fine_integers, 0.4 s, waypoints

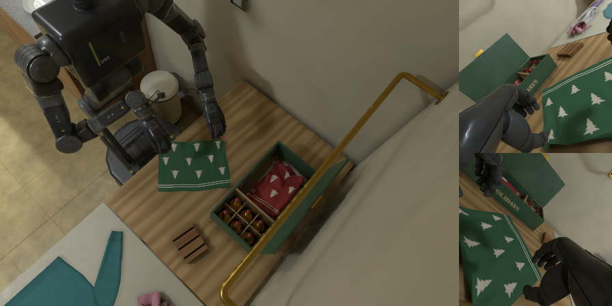R 320 -52 871, 26 -14 -96, 96 -11 27, 42, tips 14 18 125, 21 75 125, 4 75 125, -12 76 122, -28 78 109. L 423 137 873, 26 -14 -96, -85 44 -30, 41, tips 15 -19 125, 21 -75 125, 4 -75 126, -12 -75 121, -28 -77 110. Base. Camera 849 -337 2052, -23 35 -91, 74 67 7
31980,-5170,87073,21437,18901,1480,4152,1447,1832,12451,2092,7477,12511,384,7490,12533,-1249,7578,12175,-2773,7786,10934,42252,13702,87251,-15377,25393,-3905,4078,1502,-1896,12472,2109,-7470,12532,379,-7477,12552,-1249,-7530,12143,-2786,-7722,10959,0,0,0

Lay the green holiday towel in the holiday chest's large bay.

38046,-6785,89100,18965,22325,1690,4396,1509,1648,12450,2093,7697,12511,382,7633,12535,-1251,7818,12174,-2778,7958,10936,41837,12862,89121,-17296,24155,-2579,4430,1498,-1719,12473,2110,-7701,12533,378,-7710,12554,-1250,-7760,12143,-2784,-7903,10958,-8,0,-1
